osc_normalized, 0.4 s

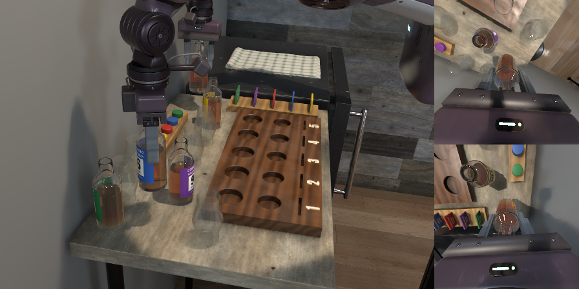R 616 -268 1002, 0 0 -100, 100 4 0, 49. L 582 241 1020, 0 0 -100, -37 93 0, 50. Base. Camera 351 894 1414, 15 -86 -49, -98 -19 4

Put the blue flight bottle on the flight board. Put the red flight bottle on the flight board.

[-0.054, 0.007, 0.147, 0.000, 0.000, -0.276, 0.28, -0.047, -0.016, 0.110, -0.003, -0.001, 0.452, 0.27, 0.000, 0.000, 0.000]
